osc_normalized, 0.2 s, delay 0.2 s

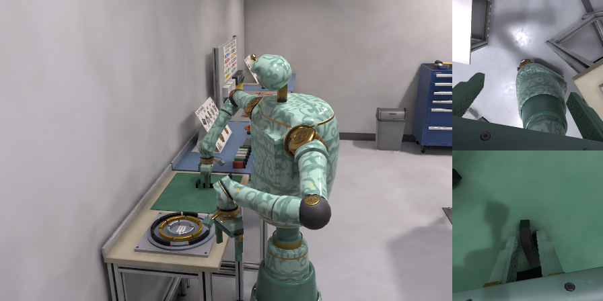R 224 -517 875, 1 0 -100, 46 89 0, 25. L 337 297 1024, 0 0 -100, 27 -96 0, 110. Base. Camera 634 1437 1804, -24 -91 -35, -96 26 -3

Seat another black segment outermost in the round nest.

[0.001, -0.002, 0.004, 0.000, 0.000, 0.000, 1.00, 0.000, 0.000, 0.000, 0.000, 0.000, 0.000, -1.00, 0.000, 0.000, 0.000]
